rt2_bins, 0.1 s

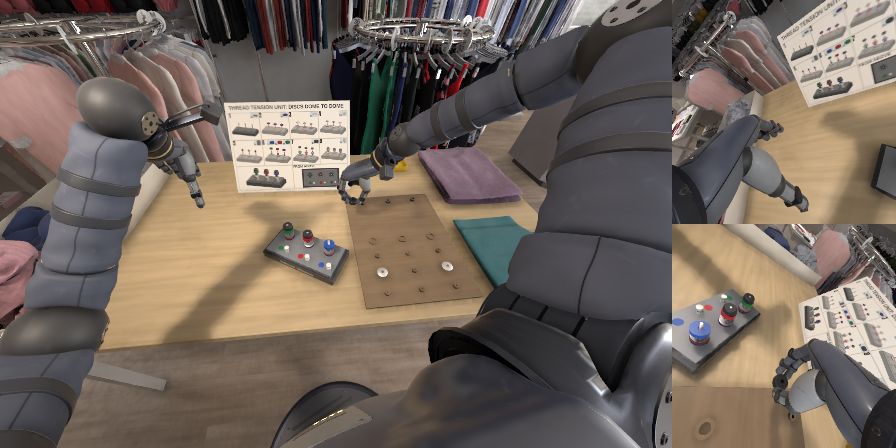R 533 -317 107, 0 0 -100, 74 67 1, 18, tips 15 31 124, 23 64 125, 6 65 125, -11 42 57, -22 42 52. L 609 47 238, 0 0 -100, -100 0 0, 96, tips 15 12 123, 21 -106 124, 4 -106 125, -13 -107 122, -28 -104 102. Base. Camera 120 -37 545, 59 -32 -74, -47 -88 0

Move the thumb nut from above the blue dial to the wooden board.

0 130 123 127 126 129 114 247 128 128 128 128 128 128 128 128 128 128 129 127 128 128 127 128 128 128 128 128 128 0 128 128 128 128 128 128 128 128 128 128 128 128 128 128 128 128 128 128
